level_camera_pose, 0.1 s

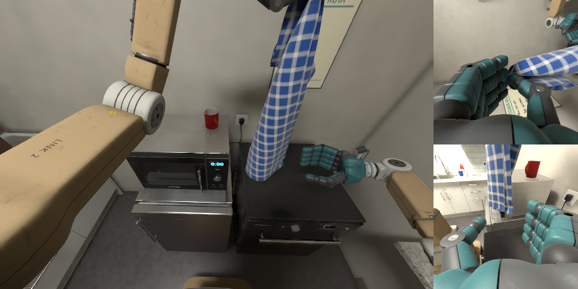R 394 498 405, -94 22 26, 26 1 96, 89, tips 0 -59 180, 43 56 183, 14 56 183, -14 56 183, -43 56 183. L 185 -55 446, 98 22 3, -22 97 12, 0, tips 0 16 180, 43 -5 184, 14 -5 184, -14 -5 184, -43 -5 184. Head 2 42. Camera 794, 0 67 74, 100 0 0
R598625351406522526526501596089t500500500i500500500m500500500r500500500l500500500 L546486361598522503478597512000t500500500i500500500m500500500r500500500l500500500 E500500

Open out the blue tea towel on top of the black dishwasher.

R593621354404522519520501598090t500499500 L546486361598522503478597513000t500477490i500510496m500510496r500510496l500510496
